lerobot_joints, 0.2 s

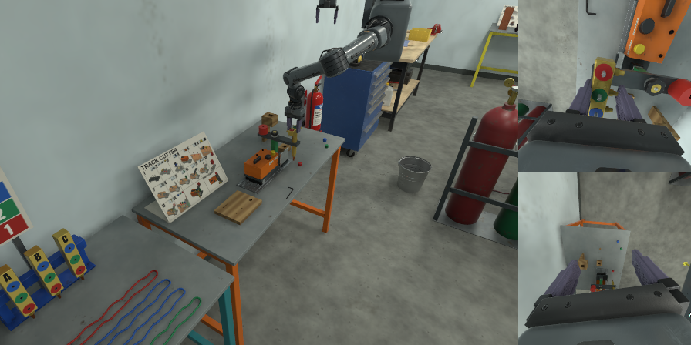R joints -14 141 48 129 -67 51 78, 341 -219 696, 0 0 -100, -100 0 0, 94. L joints 72 67 -102 108 -66 -16 23, 375 378 268, -1 2 -100, 96 -26 -1, 44. Torso joints 750. Base. Camera 48 1927 1079, 26 -78 -57, -95 -31 -1
{"right_j1.pos": -13.7, "right_j2.pos": 141.1, "right_j3.pos": 48.0, "right_j4.pos": 128.8, "right_j5.pos": -67.4, "right_j6.pos": 50.6, "right_j7.pos": 78.4, "right_grip.pos": 100, "left_j1.pos": 72.1, "left_j2.pos": 67.4, "left_j3.pos": -102.0, "left_j4.pos": 107.9, "left_j5.pos": -65.6, "left_j6.pos": -15.7, "left_j7.pos": 22.8, "left_grip.pos": 47, "t1.pos": 750.4, "forward.pos": 0.0, "left.pos": 0.0, "turn_left.pos": 0.0}

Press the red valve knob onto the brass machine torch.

{"right_j1.pos": -13.7, "right_j2.pos": 141.1, "right_j3.pos": 48.1, "right_j4.pos": 128.8, "right_j5.pos": -67.3, "right_j6.pos": 50.6, "right_j7.pos": 78.5, "right_grip.pos": 100, "left_j1.pos": 71.8, "left_j2.pos": 67.0, "left_j3.pos": -102.0, "left_j4.pos": 107.1, "left_j5.pos": -65.7, "left_j6.pos": -15.6, "left_j7.pos": 22.6, "left_grip.pos": 36, "t1.pos": 750.7, "forward.pos": 0.0, "left.pos": 0.1, "turn_left.pos": 0.0}
